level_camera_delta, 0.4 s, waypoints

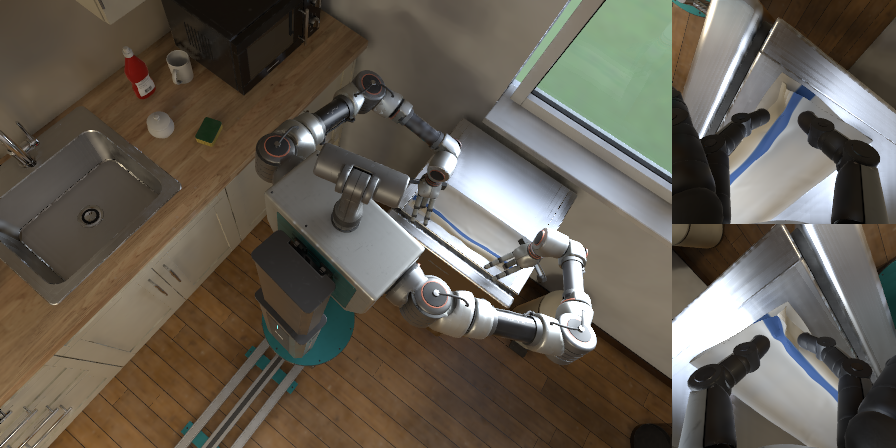R 764 1397 427, 0 100 0, -93 0 -37, 26, tips 0 -23 145, 23 102 129, 0 21 147, -23 102 129. L 449 1396 665, 0 100 0, 15 0 99, 27, tips 0 23 145, 23 -96 135, 0 -21 147, -23 -99 133. Base. Camera 1454, 9 93 37, 99 -10 0

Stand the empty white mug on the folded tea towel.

R499451500500500500501t500500500i500499501m500501500r500499501 L499452500500500500499t500500500i500496497m500500500r500496496 B500500500
